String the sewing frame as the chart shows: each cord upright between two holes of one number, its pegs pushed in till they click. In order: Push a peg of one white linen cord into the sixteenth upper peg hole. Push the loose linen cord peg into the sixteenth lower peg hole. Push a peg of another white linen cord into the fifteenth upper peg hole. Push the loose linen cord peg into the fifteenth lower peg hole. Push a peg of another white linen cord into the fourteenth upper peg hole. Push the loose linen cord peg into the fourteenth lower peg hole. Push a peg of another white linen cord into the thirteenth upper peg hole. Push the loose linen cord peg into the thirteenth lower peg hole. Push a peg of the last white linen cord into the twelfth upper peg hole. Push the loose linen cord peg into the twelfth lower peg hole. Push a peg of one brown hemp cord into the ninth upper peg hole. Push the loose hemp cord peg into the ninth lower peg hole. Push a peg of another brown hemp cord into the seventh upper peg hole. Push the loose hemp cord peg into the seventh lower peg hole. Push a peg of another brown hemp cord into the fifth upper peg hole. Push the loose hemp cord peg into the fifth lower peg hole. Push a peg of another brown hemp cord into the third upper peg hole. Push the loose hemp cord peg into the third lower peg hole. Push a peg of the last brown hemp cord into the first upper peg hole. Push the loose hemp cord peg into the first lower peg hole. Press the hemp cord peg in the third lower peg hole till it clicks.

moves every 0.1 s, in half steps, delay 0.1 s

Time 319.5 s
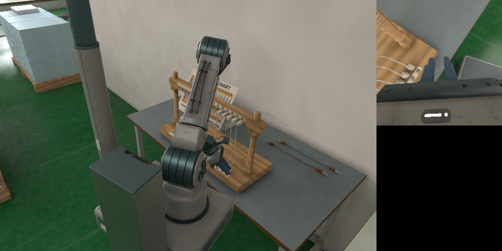C533 R547705473556582485474500403019e524570471

R565498432503526510500
R571498432503526508500
R575498431503526506500
R577498433503526506500
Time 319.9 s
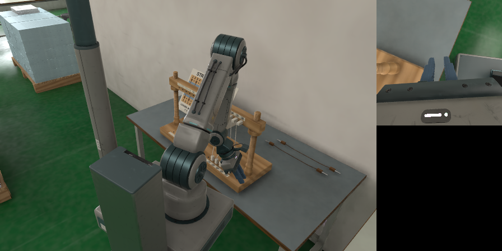C533 R559705461548585478458500409019e533567465

R577500437503524506500
R580500441503524506500
R580502457505522506500
R582506475505518506500
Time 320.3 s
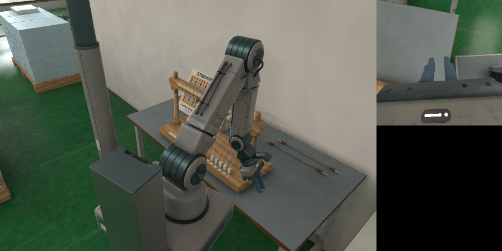C533 R576705447540587471442499418019e543566455

R581510501504512504500
R583512525504508504500
R583510541505506506500e553528470
R586508547505504506500e557532466
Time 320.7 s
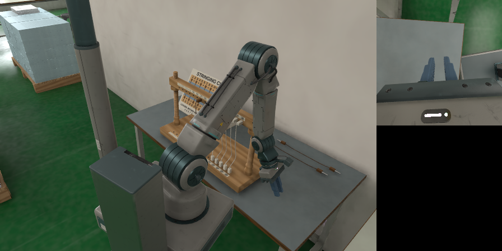C533 R593707447534589471434500425019e552570450

R588510547505504506500
R586512547505504506500
R586512547505504506500
R586512547506504503500
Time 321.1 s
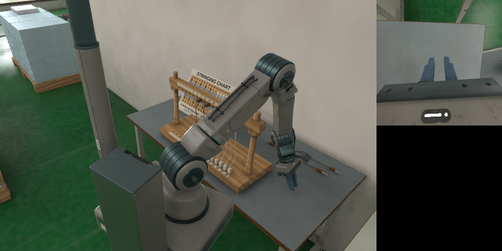C533 R611709457528592472432499427019e564578443

R579512543506504503500
R567510539504502504500
R549506527502502502500
R530502515502502500500
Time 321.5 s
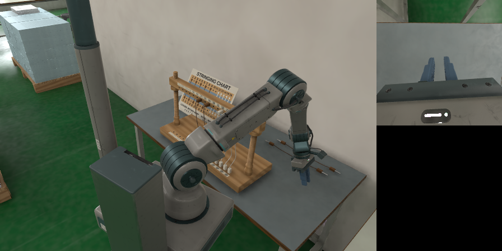C533 R629711467524594475430499429019e574591440

R515500506
R504500502
hold
hold
